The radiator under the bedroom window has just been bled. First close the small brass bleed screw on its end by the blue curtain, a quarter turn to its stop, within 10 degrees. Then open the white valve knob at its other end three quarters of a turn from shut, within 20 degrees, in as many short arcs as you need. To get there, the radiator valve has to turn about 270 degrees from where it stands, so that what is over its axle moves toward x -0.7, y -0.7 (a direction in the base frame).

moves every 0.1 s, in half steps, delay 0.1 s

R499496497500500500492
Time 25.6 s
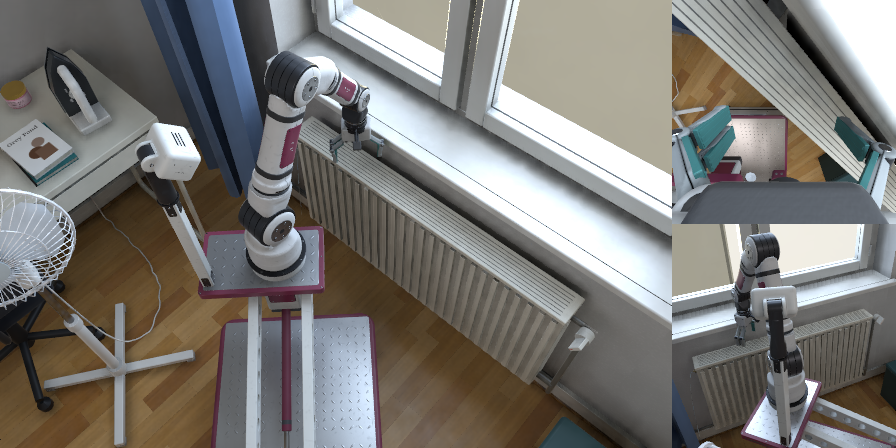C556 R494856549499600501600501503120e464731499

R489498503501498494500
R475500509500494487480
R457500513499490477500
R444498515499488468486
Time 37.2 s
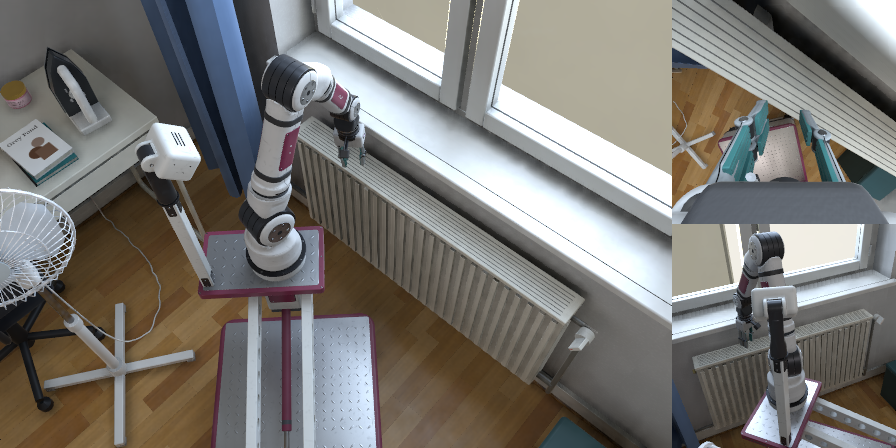C556 R493858546505599510598498478040e462729495

R574496417514522508500e528500443
R574496422515520506500e531502442
R576496421515522506500e531506442
R575496420518522505500e532508440
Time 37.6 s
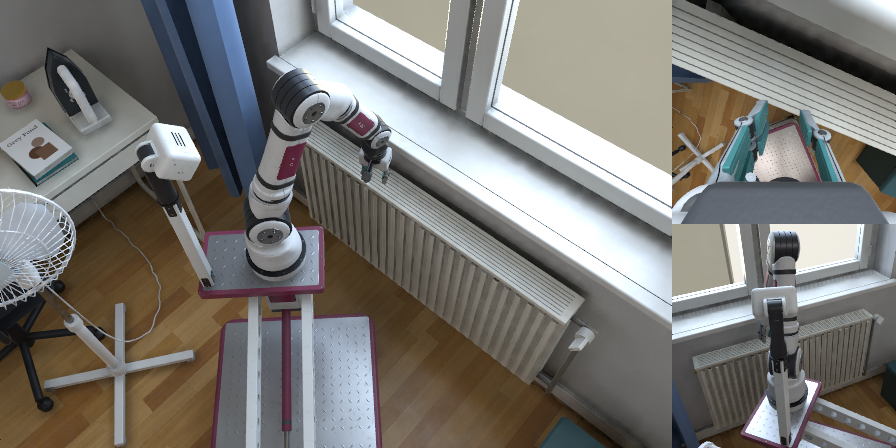C556 R510857528501598521592507462040e469729482

R573496419520522504500e536510433
R575496415520522504500e538516425
R575498415523520503500e536522420
R574498417526520503500e536526415
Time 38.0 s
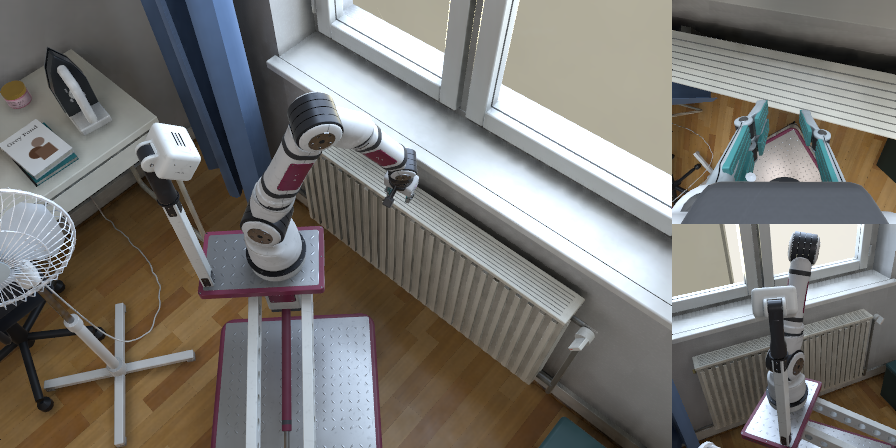C556 R526857511502594535584517449040e476731467

R574496417526520503500e534530411
R575494415525520500500e528536409
R572496416526520498500e523540410
R569498421526520498500e521546414
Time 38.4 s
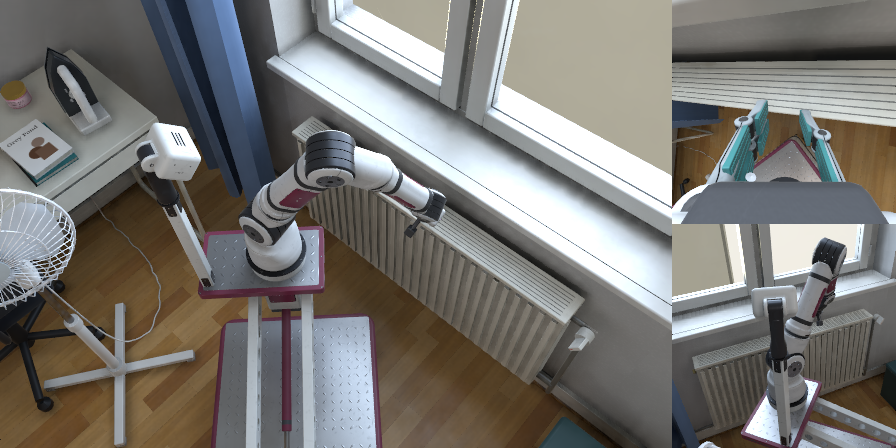C556 R543857492508585552576529442040e484738448

R572500421526520498500
R575502415526520498500
R573504414525522495500
R570504415524522493500
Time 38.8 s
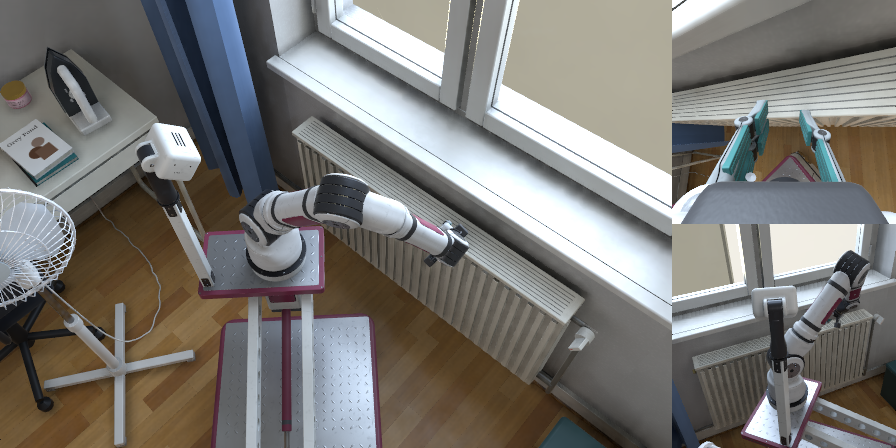C556 R559858475517573566567540438040e489749430

R568506412523522492500
R563508411522520489500
R562512413520522488500
R565516412521524486500
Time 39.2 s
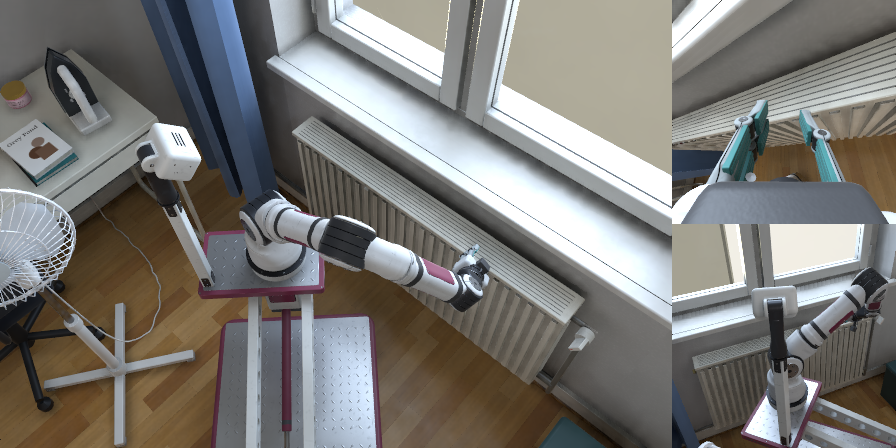C556 R574861456532559574560547435040e491763414

R563520411520522484500
R560522409517524482500
R558524409513526480500
R555526409512526477500
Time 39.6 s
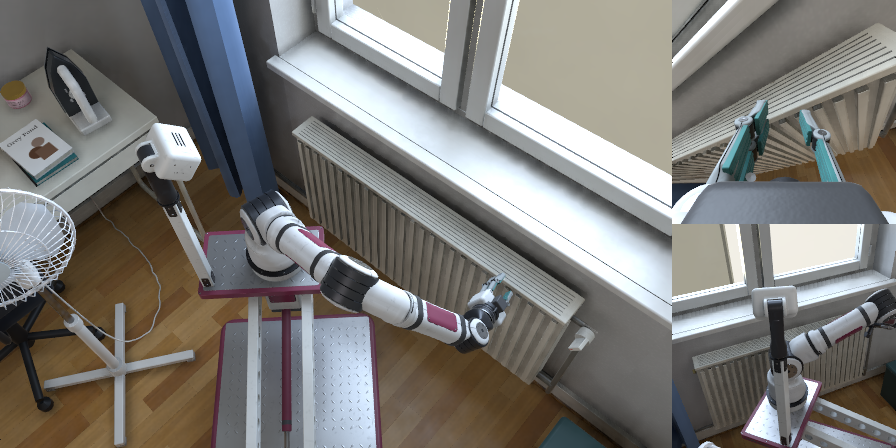C556 R588866436551544574554550432040e491781400

R554528408511526474500
R554530408510526473500
R554534411507526474500
R555538409507528474500
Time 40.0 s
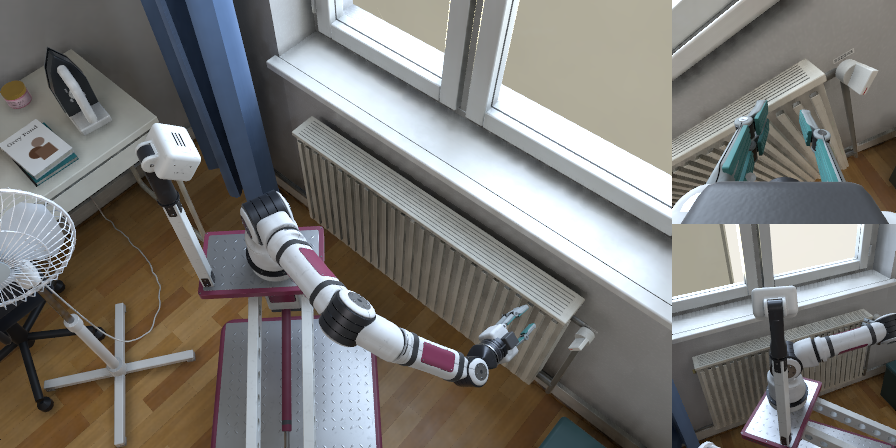C556 R600874416571527565550546426040e488801390

R556534417509526475500
R555532423512526477500
R552530449515522481500
R548528474516518486500
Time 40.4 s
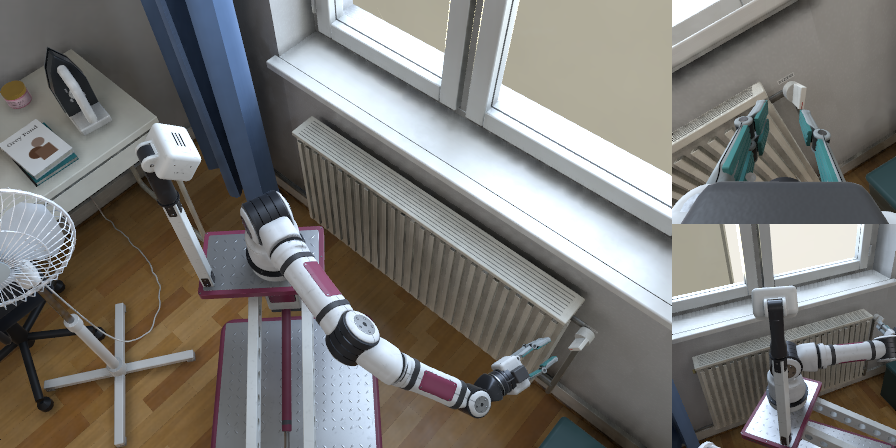C556 R612882399585509552543544421040e490825389

R531516494511510492500
hold
hold
hold
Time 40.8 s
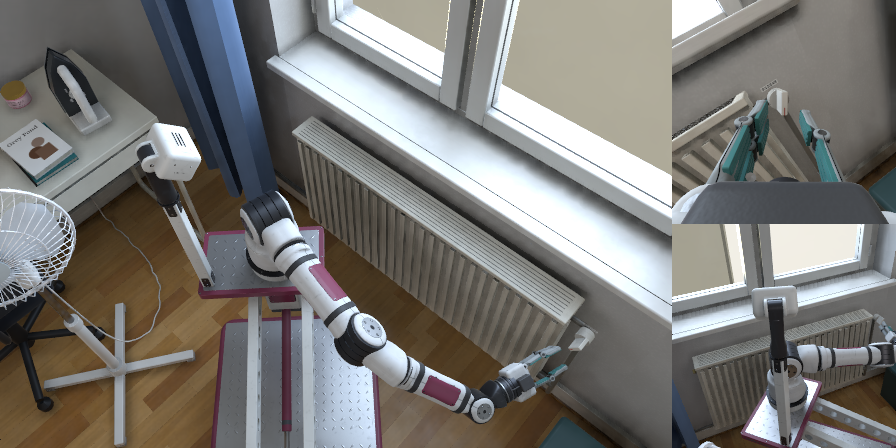C556 R617886397588502548541547422040e494838393

R500494500
hold
R511496508499500502495
R536498522498498504500
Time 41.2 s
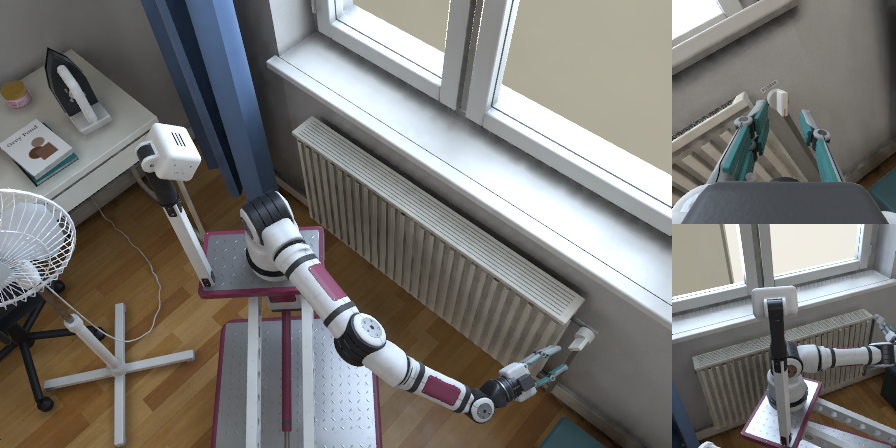C556 R617886397588502547541547422040e494837393

R550498529498496504495
R550498529
R541498524499500502500
R529498518
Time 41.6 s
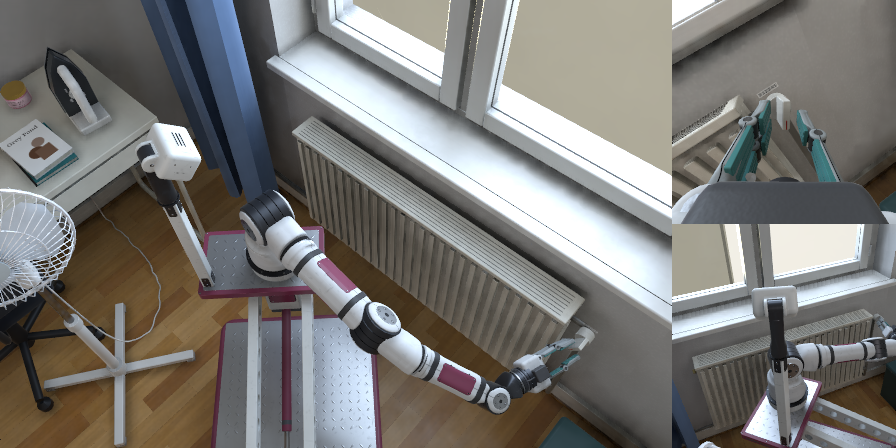C556 R627886403587505549542547422033e503840401

R517496507
hold
R500496500502500501503
R498496499502500501476
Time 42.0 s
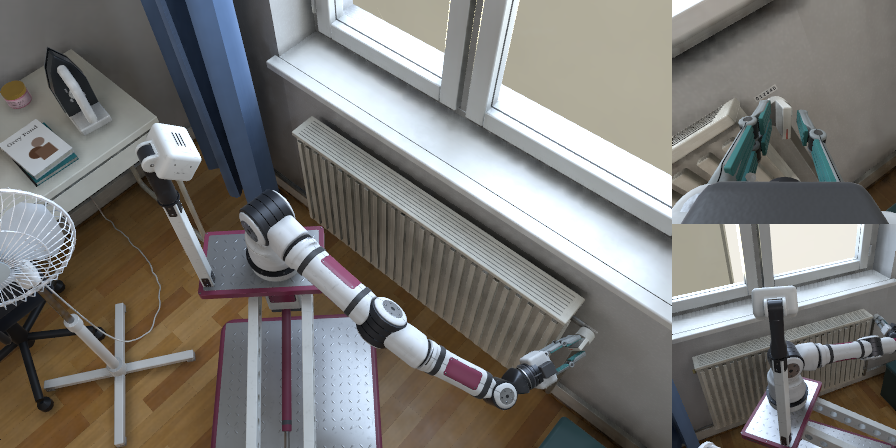C556 R631886405587505549541547422033e507842406

hold
R498498499
hold
hold
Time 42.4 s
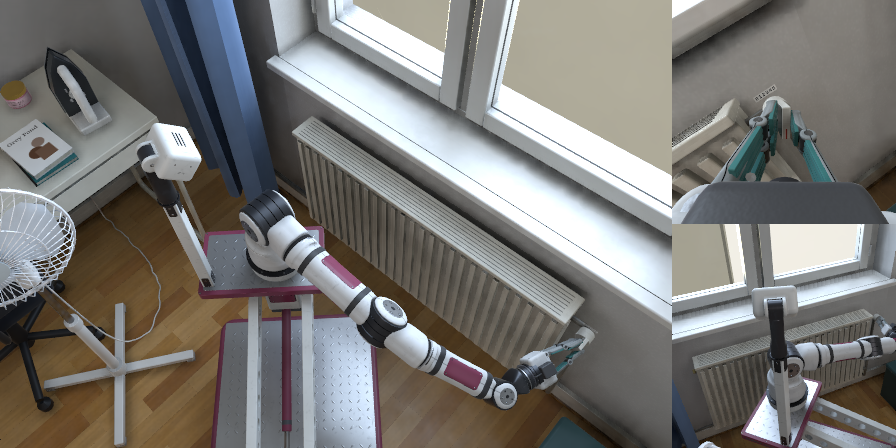C556 R631886405587505549541548422016e507842406

hold
R499496502519502510500
R499496502542504523500
R499496502562508533500
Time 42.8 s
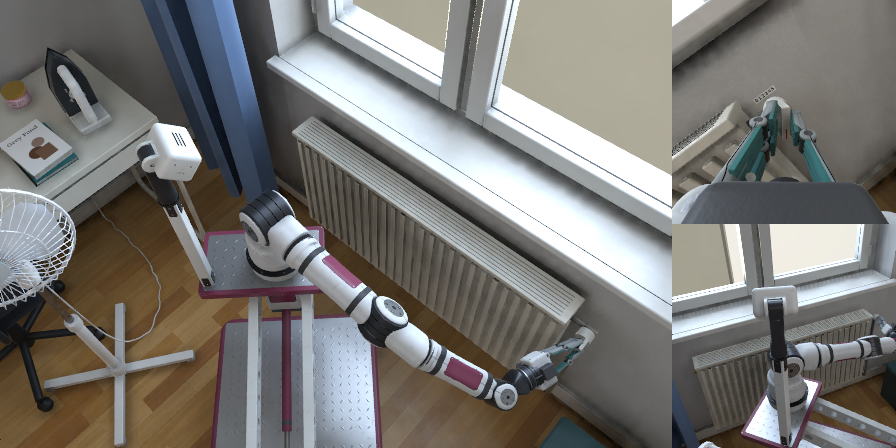C556 R631886405587505550538558428015e508843407

R499496502575508542500
R500494504582508546500
R502494505584508547500
R501494507586506546500
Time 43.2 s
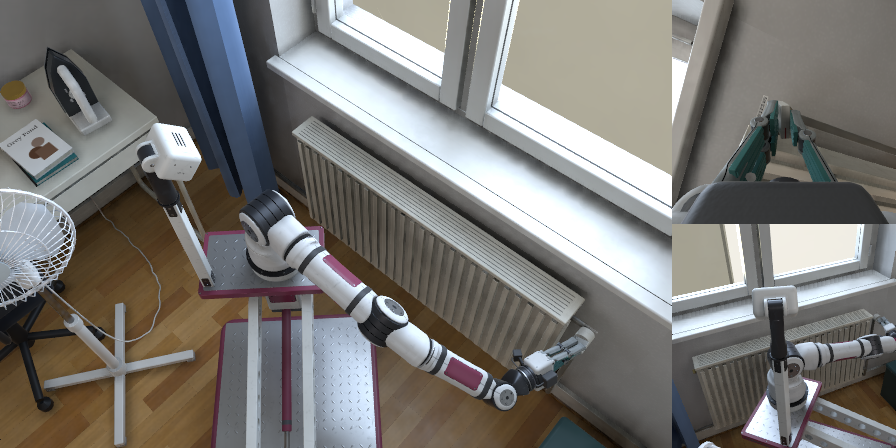C556 R631885404588506548510595471014e508841407

R502492508588506547500
R502492508588506547500
R502490508586506546500
R503490506586504546500
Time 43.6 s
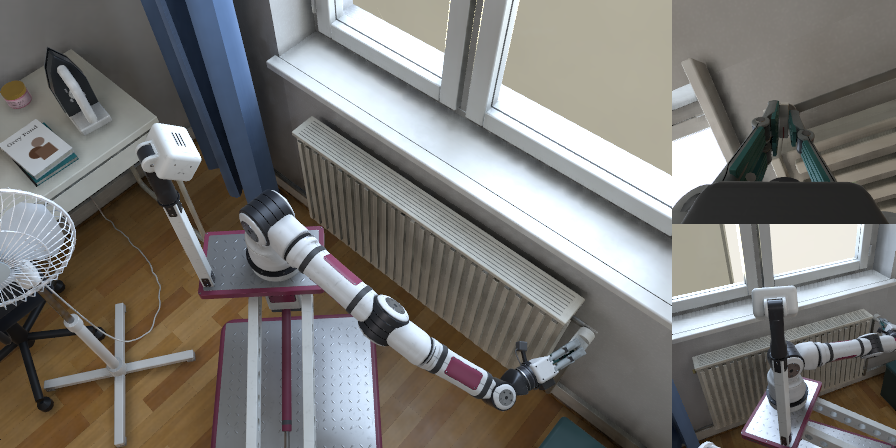C556 R631885404588507547475590535012e508841407

R502490505586504546500
R502488505586506544500
R502490505584508543500
R503490504584508543500
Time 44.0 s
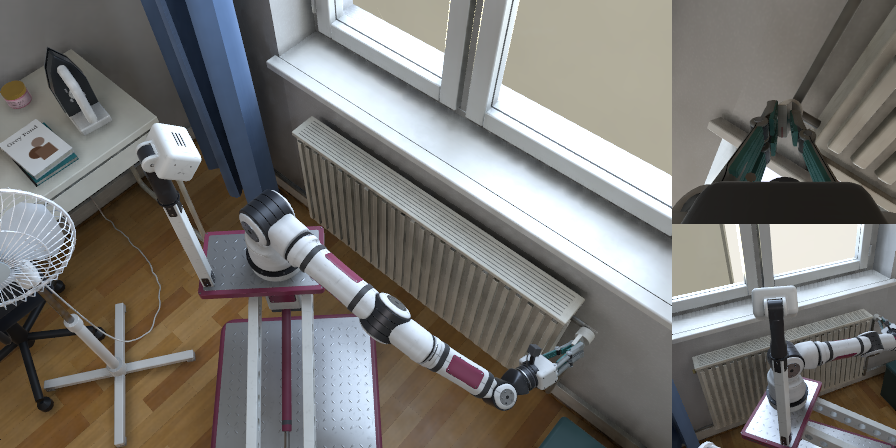C556 R631885403588509548453539579015e509839407

R503490504584508543500
R504490502583508540500
R504490502583508540500
R502490501582510542500
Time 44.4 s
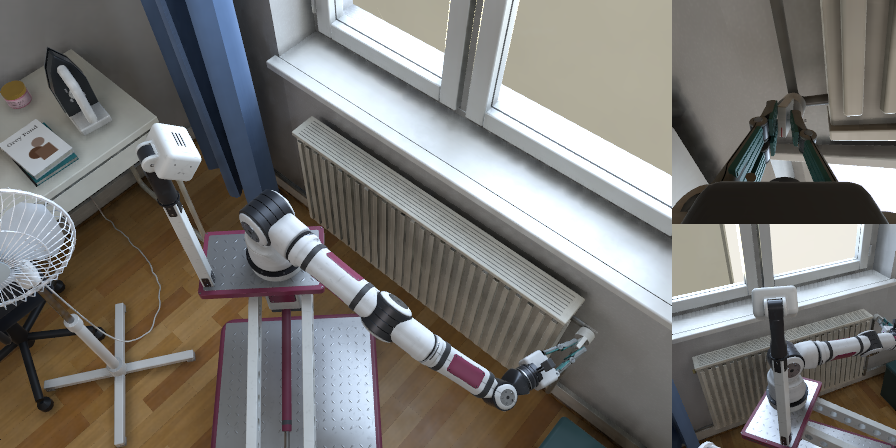C556 R632886403587509549455472585016e510839408

R504492502584510543500
R504492502583510544504
R504492502583508544492
R504492502584508547504
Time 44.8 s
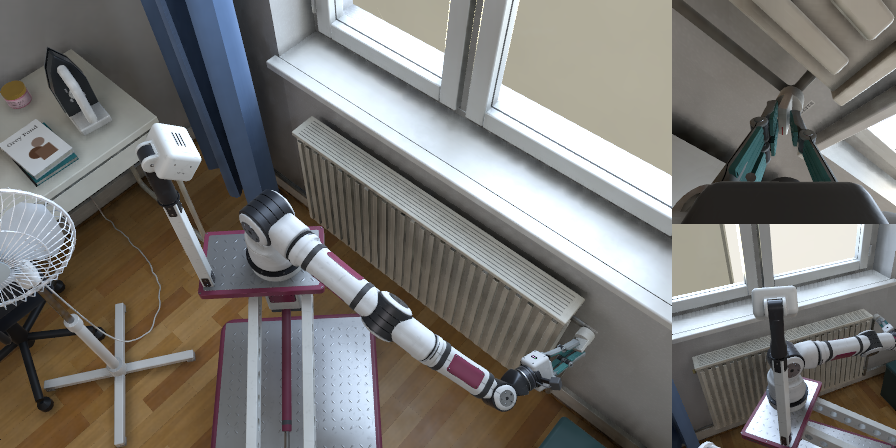C556 R632887402587508550479416550014e511839409

R504492505585508548500
R504492505585508548504
R505492503583506544500
R504492502571506538507
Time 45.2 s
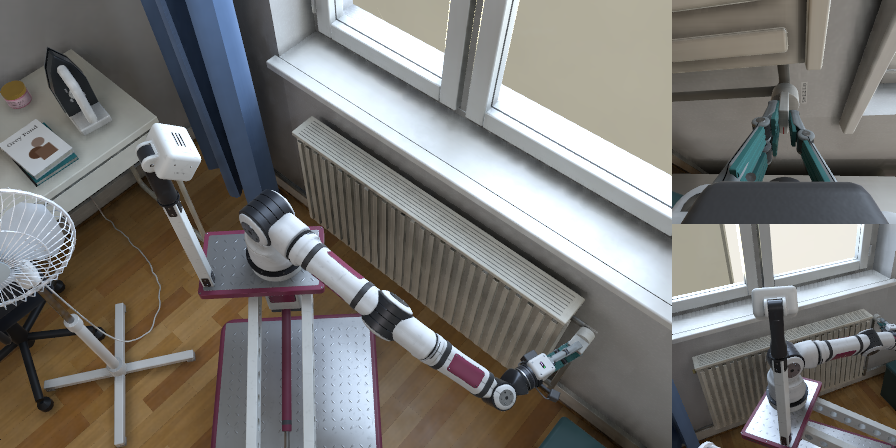C556 R631887403586508550515402490011e511838409

R504490502551504527500
R504490502527502512500
hold
hold
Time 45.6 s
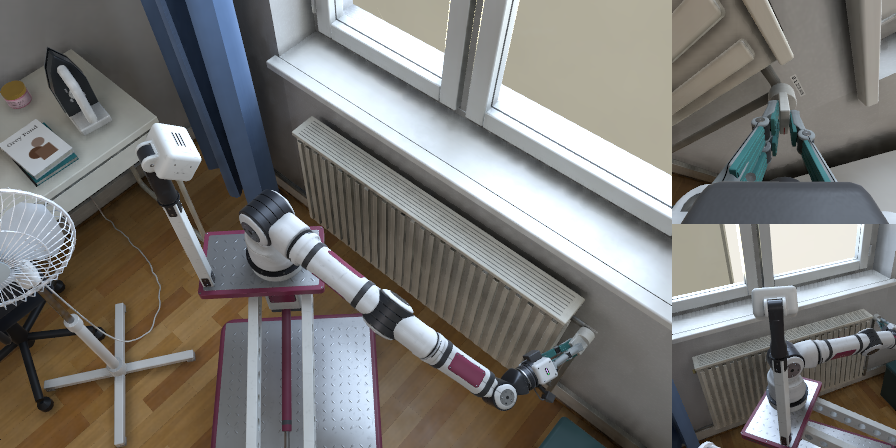C556 R631888403586508550531413461012e511838409

hold
hold
R504490502504502497524
hold
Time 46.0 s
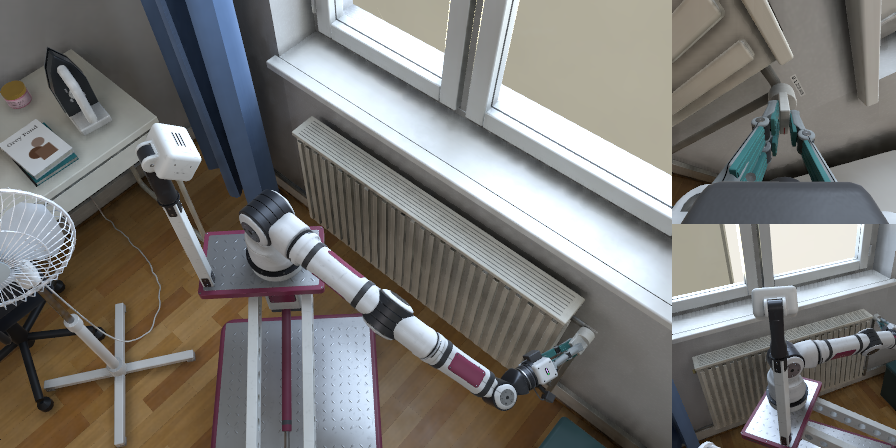C556 R631888403586508550531413461012e511838409

hold
hold
hold
R498498499500500500500
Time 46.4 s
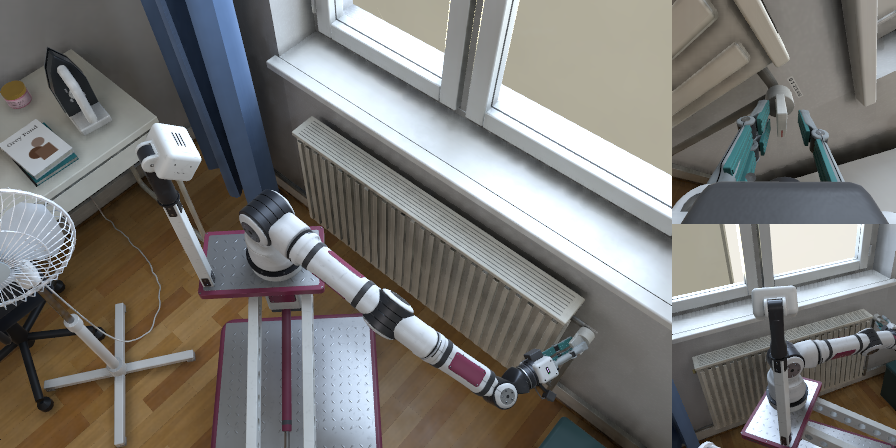C556 R632887404587507549530414460037e511838409

R488496493500500500513
R470494484
R448488474500500500540
R427478468500498500540
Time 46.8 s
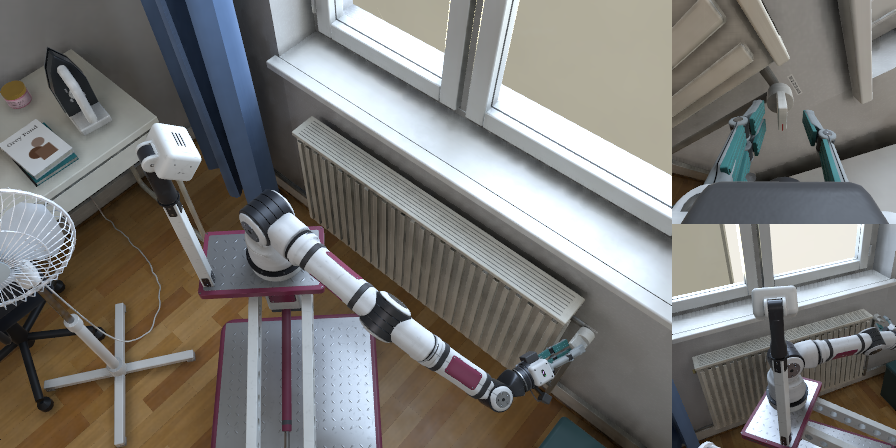C556 R627887401587507549530414459055e509835407

R416468466500498500540
R409458467500498500532
R431464477
R467482489
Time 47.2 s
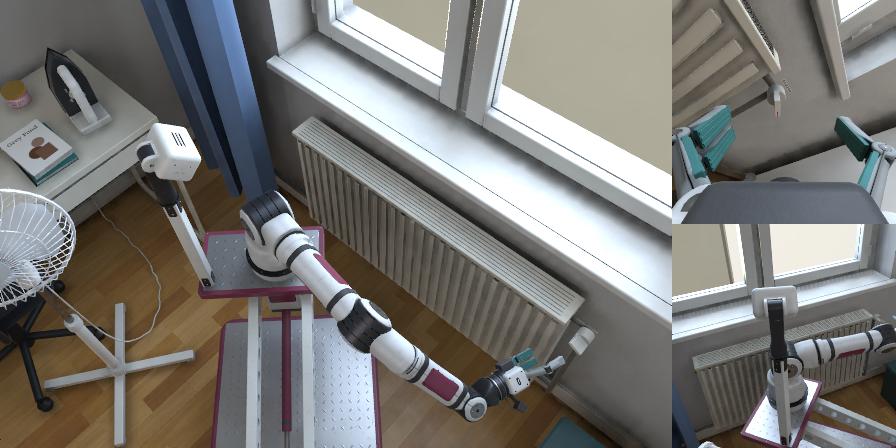C556 R610880394587507549530414459120e497820394

hold
R500496500
hold
hold
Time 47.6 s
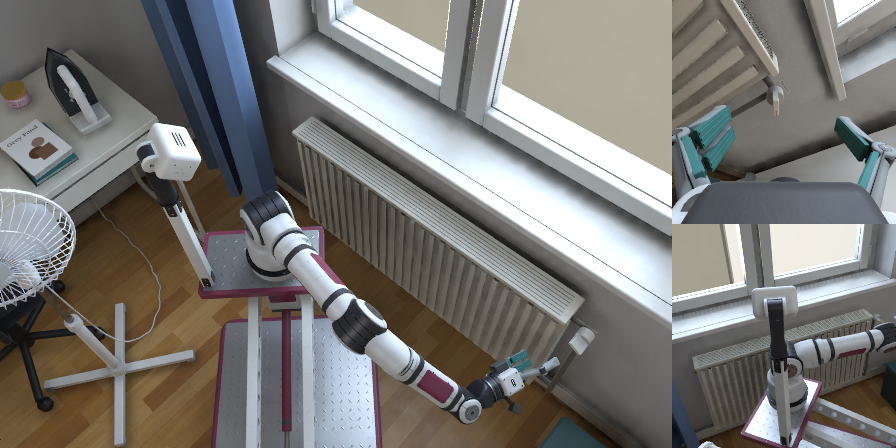C556 R608879394586507550530414460120e495816392

hold
hold
hold
hold
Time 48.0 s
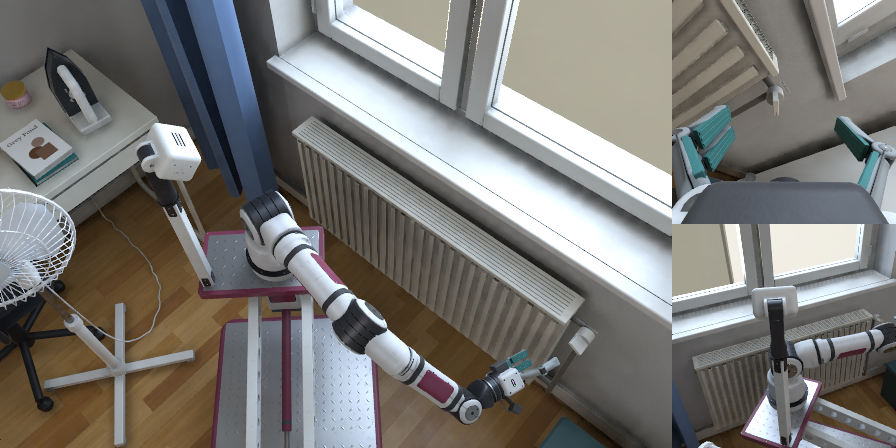C556 R608879394586507550530414460120e495816392

hold
hold
hold
hold
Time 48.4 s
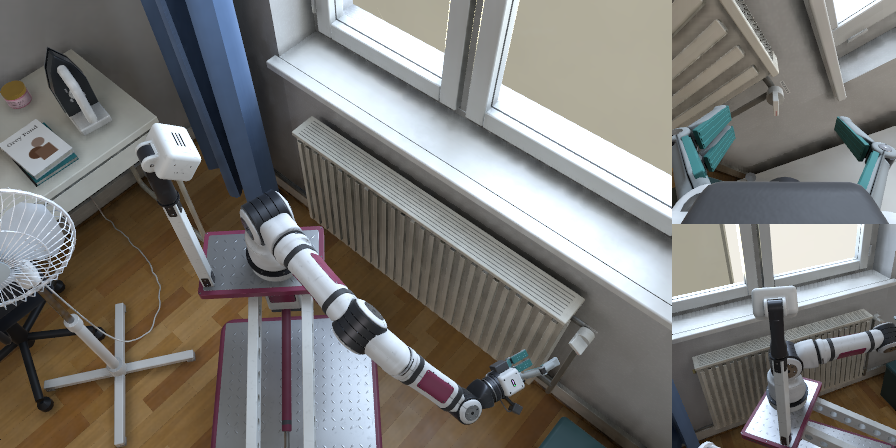C556 R608879394586507550530414460120e495816392

hold
hold
hold
hold
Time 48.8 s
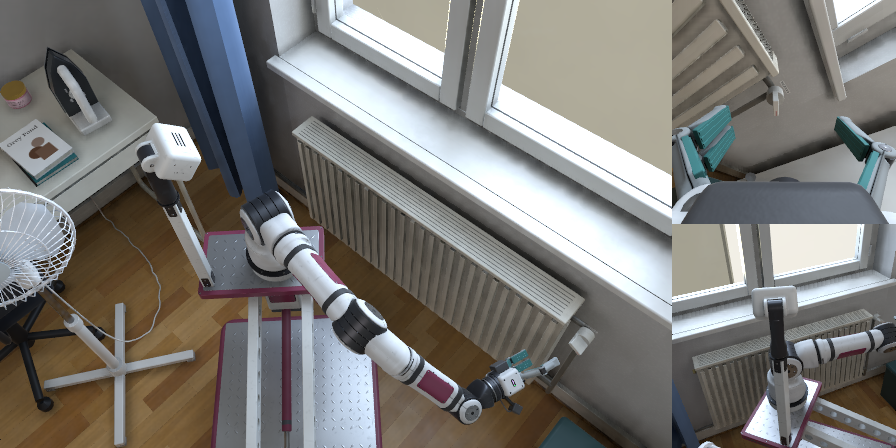C556 R608879394586507550530414460120e495816392

done
